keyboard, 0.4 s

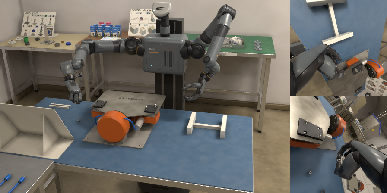R -429 851 1789, -15 97 -20, 56 -9 -82, 1, tips 17 33 107, 25 57 109, 6 44 63, -13 42 57. L 212 818 1825, -96 14 -23, -19 -96 21, 34, tips 17 -22 124, 26 -72 125, 6 -72 124, -15 -72 121. Base. Camera 990, -1 41 91, 100 3 0

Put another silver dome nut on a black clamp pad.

R> d34 r7 w6 i4 q15 j1 x1
